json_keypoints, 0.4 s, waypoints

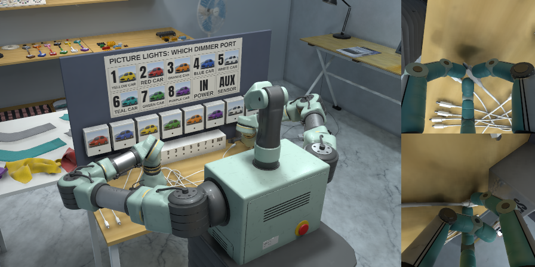R 628 -458 12, 40 -53 -75, 44 -60 67, 22, tips 0 28 102, 12 6 148, -13 7 148. L 434 138 26, 0 0 -100, 67 75 0, 12, tips 0 15 132, 11 -6 133, -12 -7 132. Base. Camera -626 583 924, 76 -45 -47, -51 -86 0
{"right": {"points": [580.2, -393.8, 101.4, 619.0, -445.3, -2.0, 637.6, -470.3, 26.0], "thumb": [0.0, 28.4, 102.4], "index": [12.0, 6.1, 147.6], "middle": [-13.5, 6.6, 147.7]}, "left": {"points": [434.0, 137.7, 146.3, 444.9, 149.7, 26.3, 423.7, 126.0, 26.2], "thumb": [0.0, 14.7, 132.0], "index": [11.2, -5.9, 132.5], "middle": [-12.2, -7.4, 132.0]}, "base": [0.0, 0.0, 0.000]}

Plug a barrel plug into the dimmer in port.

{"right": {"points": [580.4, -394.1, 106.6, 619.7, -446.2, 3.9, 637.3, -470.0, 30.4], "index": [8.8, 5.8, 147.9], "middle": [-12.3, 7.1, 147.2]}, "left": {"points": [433.7, 137.6, 146.5, 440.7, 145.3, 26.6, 427.4, 130.3, 26.5], "thumb": [0.0, 11.3, 130.2], "index": [10.8, -3.8, 131.8], "middle": [-11.1, -4.8, 130.2]}}
